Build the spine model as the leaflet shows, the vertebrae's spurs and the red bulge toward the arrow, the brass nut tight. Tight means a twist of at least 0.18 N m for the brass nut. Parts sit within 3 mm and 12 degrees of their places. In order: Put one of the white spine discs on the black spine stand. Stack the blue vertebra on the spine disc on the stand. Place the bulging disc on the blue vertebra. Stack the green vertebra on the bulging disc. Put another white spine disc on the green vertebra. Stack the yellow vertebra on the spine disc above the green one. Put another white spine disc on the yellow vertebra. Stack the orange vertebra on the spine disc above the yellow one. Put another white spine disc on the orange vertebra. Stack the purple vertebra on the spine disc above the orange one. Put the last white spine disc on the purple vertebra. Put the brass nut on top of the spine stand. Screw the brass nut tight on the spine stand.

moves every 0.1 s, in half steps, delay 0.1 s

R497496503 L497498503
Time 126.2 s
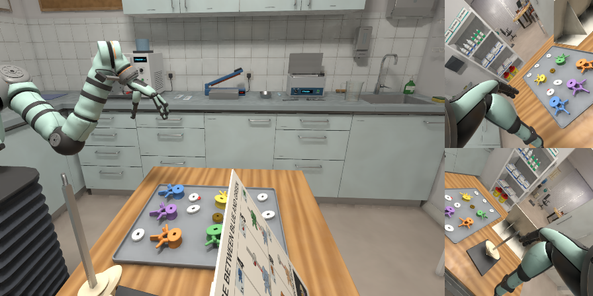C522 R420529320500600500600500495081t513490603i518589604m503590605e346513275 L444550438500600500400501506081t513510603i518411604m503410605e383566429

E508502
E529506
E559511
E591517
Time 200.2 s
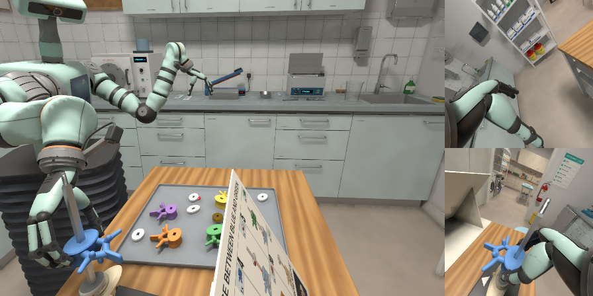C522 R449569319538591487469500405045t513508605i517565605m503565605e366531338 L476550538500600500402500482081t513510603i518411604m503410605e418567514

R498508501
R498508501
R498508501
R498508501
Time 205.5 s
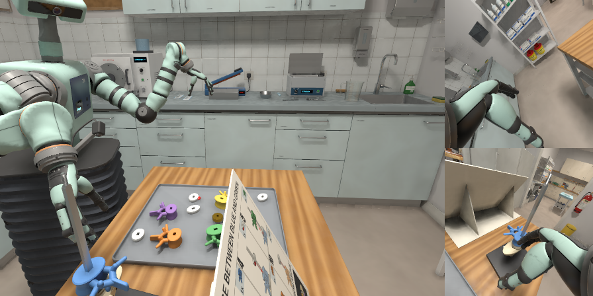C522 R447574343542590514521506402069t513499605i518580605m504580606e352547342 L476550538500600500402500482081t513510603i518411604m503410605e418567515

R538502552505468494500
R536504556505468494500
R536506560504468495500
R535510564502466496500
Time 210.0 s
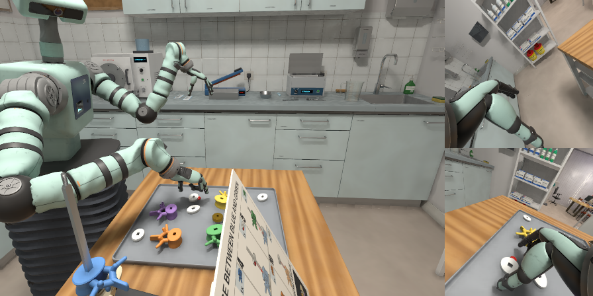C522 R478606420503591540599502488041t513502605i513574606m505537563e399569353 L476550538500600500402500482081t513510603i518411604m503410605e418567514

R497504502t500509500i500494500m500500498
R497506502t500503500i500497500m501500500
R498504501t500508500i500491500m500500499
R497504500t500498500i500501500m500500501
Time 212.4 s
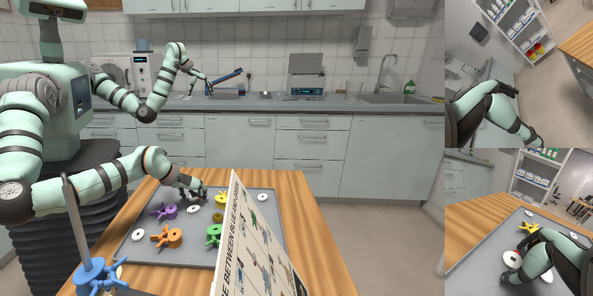C522 R478612420503591540599502488035t513507605i513572606m505537562e397572354 L476550538500600500402500482081t513510603i518411604m503410605e418567514

hold
Rt500501500i500499500
Rt500504500i500496500
hold
Rt500504500i500496500
Rt500504500i500496500
Ri500495500
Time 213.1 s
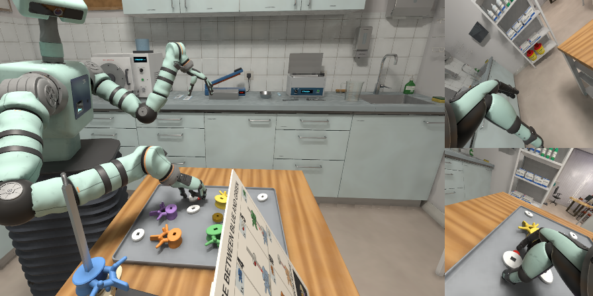C522 R478611420503591540599502488028t513511605i513567606m505537562e397571354 L476550538500600500402500482081t513510603i518411604m503410605e418567514

Rt500504500i500495500
Rt500504500i500494500
Rt500504500i500494500
Rt499500500i500498500
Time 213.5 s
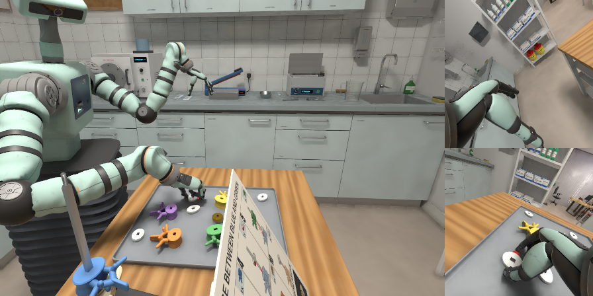C522 R478611420503591540599501488022t513515605i513562606m505537562e397571354 L476550538500600500402500482081t513510603i518411604m503410605e418567514

Rt500504499i500495499m500500499
Rt500509498i501491498m500500497
Rt501510498i501490498
Rt501511499i501489498m500500497
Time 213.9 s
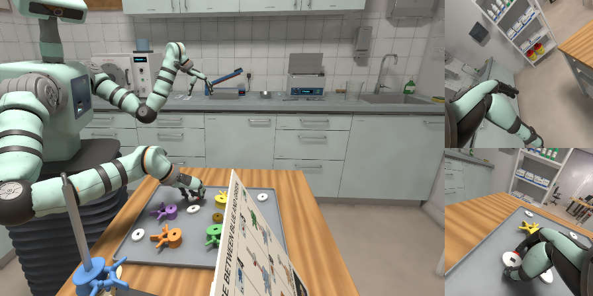C522 R478611420503591540599502488020t513516604i513561605m505537560e397571354 L476550538500600500402500482081t513510603i518411604m503410605e418567514

Rm500500497
hold
Rt500510498i501490498m500500497
hold
hold
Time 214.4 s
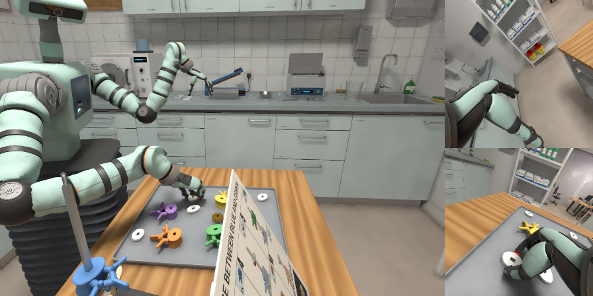C522 R478611420503591540599501488020t513516605i513560606m505537556e397571354 L476550538500600500402500482081t513510603i518411604m503410605e418567514

R497486502m500500498
R497474502
R498460501t500509498i501491498m500501498
R497446500t500506499i500495499
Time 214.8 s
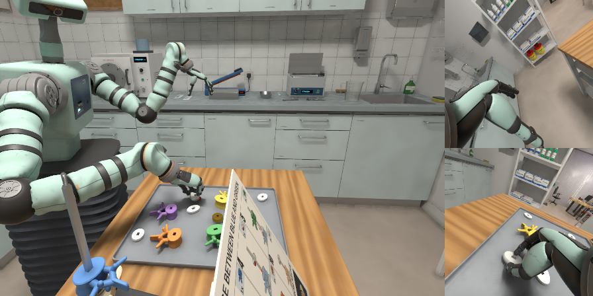C522 R478607420503591540599501488007t513525603i514551604m505537554e399569353 L476550538500600500402500482081t513510603i518411604m503410605e418567514

R498434497i500496499m500501499
R498440494t499498502i499502502m500499509
R498468497t499499502i499502502
Rt499501502i499501502
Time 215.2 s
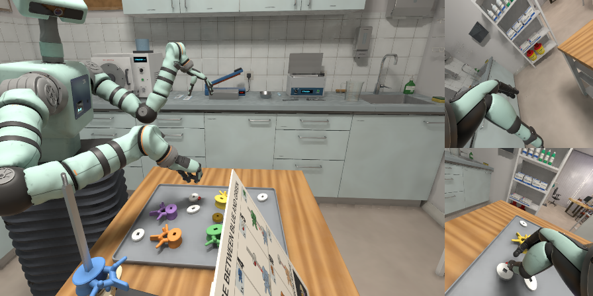C522 R478596418504591540599501488005t513526604i513551605m505536560e401562350 L476550538500600500402500482081t513510603i518411604m503410605e418567514

R498496501t500504500i500497500
Rt500506500i501495500
Rt500506500i501495500
Ri501495500
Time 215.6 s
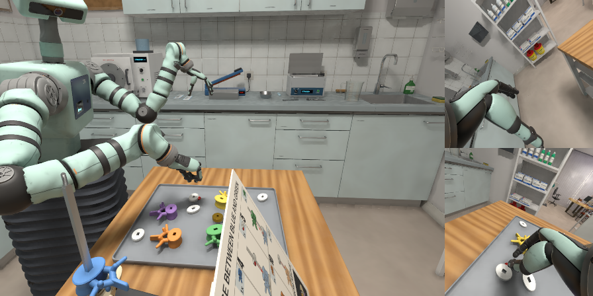C522 R478596418503591540599502488000t513531605i514547606m505536562e401562350 L476550538500600500402500482081t513510603i518411604m503410605e418567514

Rt500501500i500497500
R497498502500502500500t500492500i499508500
R497498502500506500500t500486500i499515500
R497500502500512500500t500482500i499520500
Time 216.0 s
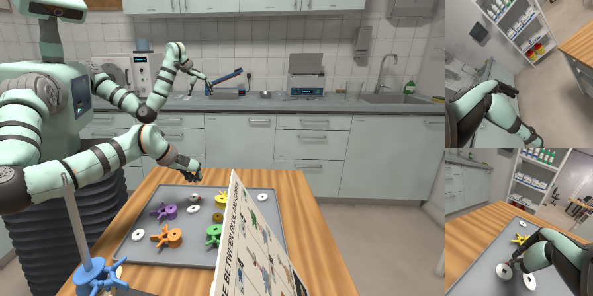C522 R478596419504591540599502486005t513526605i513551606m505536562e401563351 L476550538500600500402500482081t513510603i518411604m503410605e418567514

R497500502500516500500t500481500i499520500
R495502504499522498500t500486500i500514500
R495502504499526498500
R495502504500526500500
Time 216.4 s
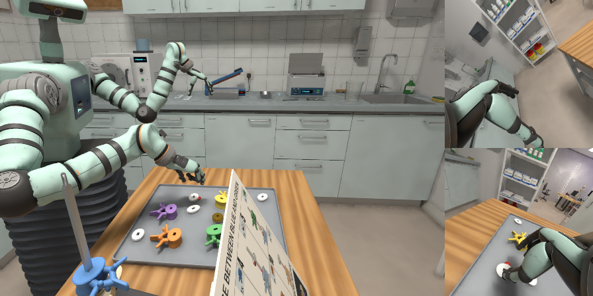C522 R478597419511591539595501470033t513508605i513571606m505536562e401567353 L476550538500600500402500482081t513510603i518411604m503410605e418567514

R495504504500526500500
R497504502500528500500
R495504504500528500500
R495504504499528498500
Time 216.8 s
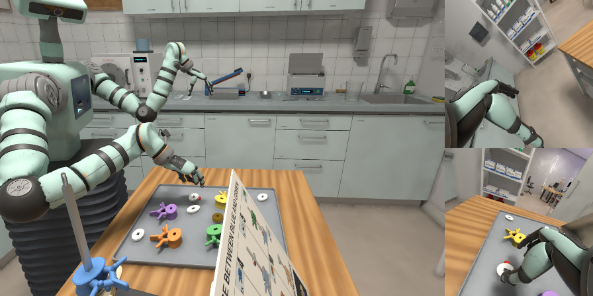C522 R477599419518591536587502451035t513507605i513572606m505536562e402572357 L476550538500600500402500482081t513510603i518411604m503410605e418567514

R495504504499528498500
R496506505500526500500
R496508505500526500500
R495508504498528501500
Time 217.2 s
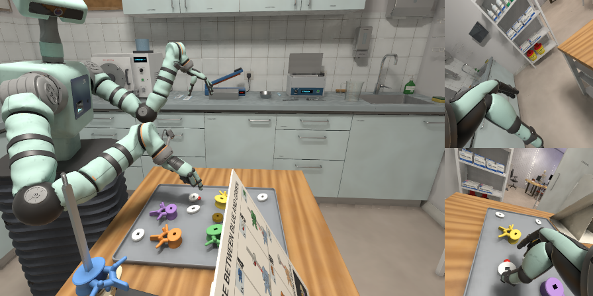C522 R477601419526591532575502434035t513507605i513572606m505536562e404579363 L476550538500600500402500482081t513510603i518411604m503410605e418567514

R495508504498528501500
R496514505499524498500
R496520505499518498500
R497518502500512500500
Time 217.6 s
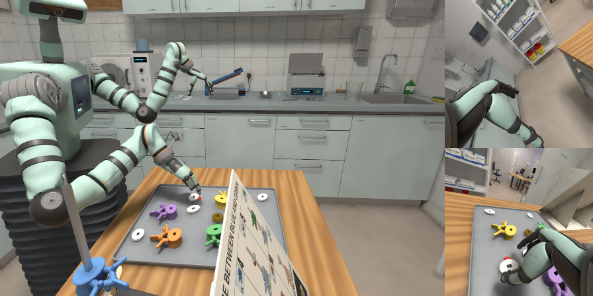C522 R477605420531591526562501422035t513507605i513572606m505536562e404586371 L476550538500600500402500482081t513510603i518411604m503410605e418567514

R497514500
R497512500e502494493
R498508501e502492493
R498502501e502498499
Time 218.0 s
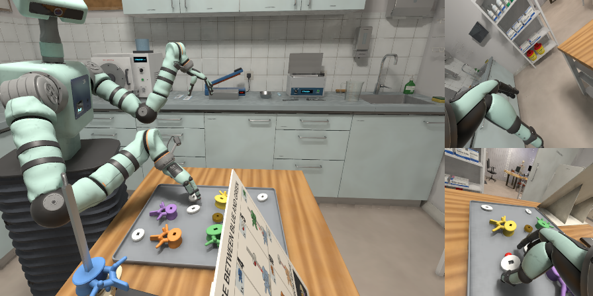C522 R477608420532591526560501420035t513507605i513572606m505536562e404586371 L476550538500600500402500482081t513510603i518411604m503410605e418567514

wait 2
R498496501
hold
R498498501
R498500501
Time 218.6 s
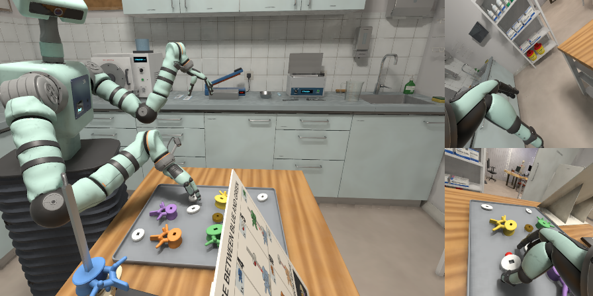C522 R477608419532591526561502420035t513507605i513572606m505536562e403586371 L476550538500600500402500482081t513510603i518411604m503410605e418567514

R498502501
R497504502
R497506502498498501500
R498506501
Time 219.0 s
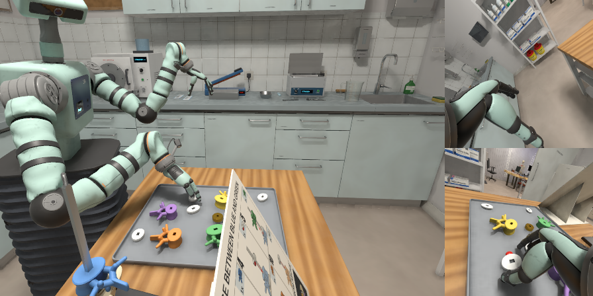C522 R477610420531591526561502421035t513507605i513572606m505536562e403586370 L476550538500600500402500482081t513510603i518411604m503410605e418567514

R497504500
hold
R498498501
R498500501
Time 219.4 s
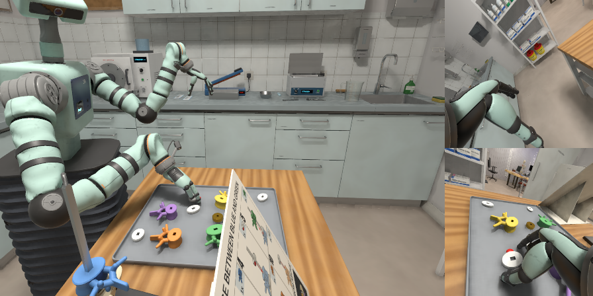C522 R477611419531592526561502421035t513507605i513572606m505536562e403586370 L476550538500600500402500482081t513510603i518411604m503410605e418567514

hold
R498498501
R498496501
hold
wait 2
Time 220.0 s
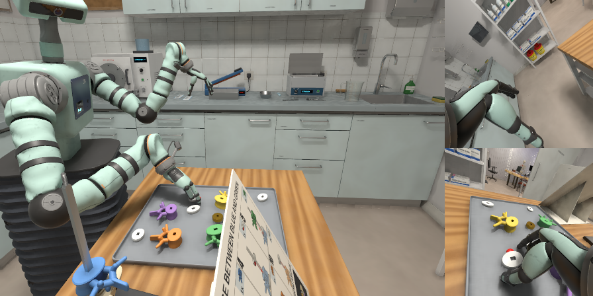C522 R477612419531592526561501421035t513507605i513572606m505536562e403586370 L476550538500600500402500482081t513510603i518411604m503410605e418567514

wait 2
Rt500504500i500497500
hold
Ri500497500
Rt500504500i500496500
hold
Rt500504500i500495500
Rt500504500i500495500
Rt500504500i500494500
